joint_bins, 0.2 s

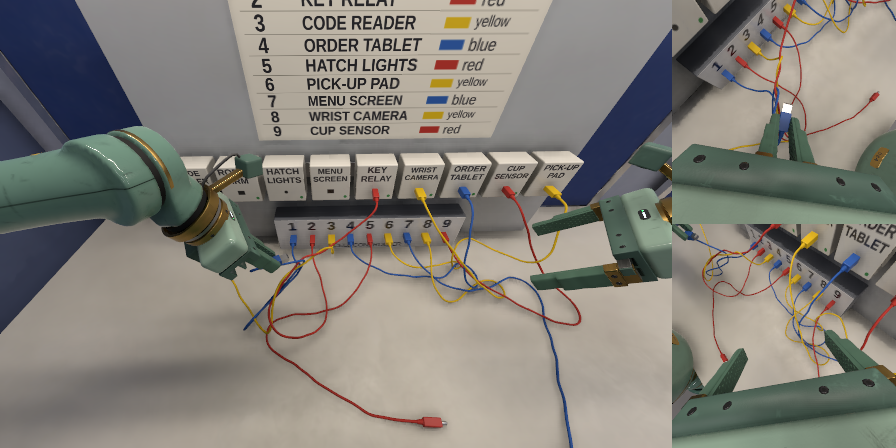R joints -43 79 64 130 132 -79 -5, 392 -323 212, 35 54 -77, 83 -55 0, 108. L joints 100 48 -83 130 109 -83 44, 421 89 184, 21 -41 -89, -90 -44 0, 14. Torso joints 280. Base. Head -3 44. Camera 172 -4 499, 72 -4 -70, -5 -100 0

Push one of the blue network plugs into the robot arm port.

128 128 128 128 128 128 128 250 131 132 125 134 115 128 160 0 128 128 128 128 128 128
